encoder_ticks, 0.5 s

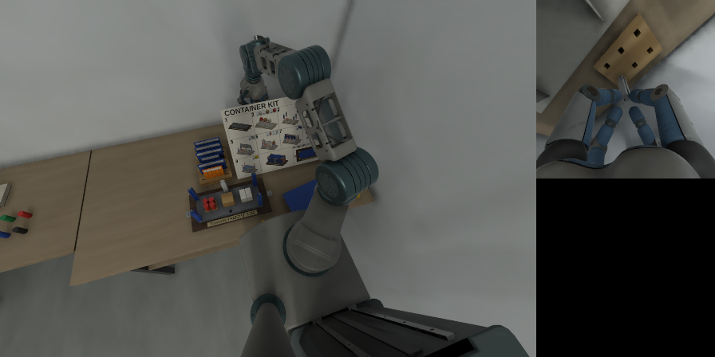R joints 43 -57 49 68 5 52 10, 717 -5 138, 21 -1 -98, 98 -2 21, 24, tips 0 -22 157, 22 0 157, 0 21 158, -21 0 157. Torso joints 582. Base. Head -17 62. Camera 2 144 785, 45 -14 -88, -29 -96 0
2542,1397,2604,2817,2107,2634,2166,24,0,-22,157,22,0,157,0,21,158,-21,0,157,582,0,0,2048,1856,2753

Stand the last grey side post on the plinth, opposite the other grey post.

2529,1415,2649,2811,2102,2596,2167,24,0,-22,158,21,0,158,0,22,158,-21,0,157,583,0,0,2048,1856,2753
